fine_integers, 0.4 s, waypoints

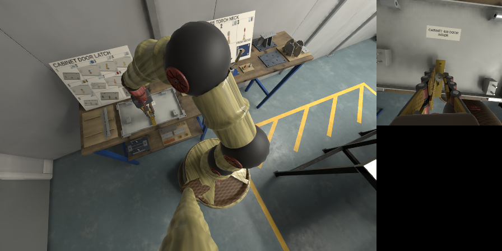R 478 210 63, 0 0 -100, 6 -100 0, 17. Base. Camera 28 168 755, 35 -18 -92, -44 -90 0
47753,21033,6333,31370,961,-15,1737,0,0,0

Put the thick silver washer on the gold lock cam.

47801,21082,5390,31366,961,-24,935,-2,-18,-1
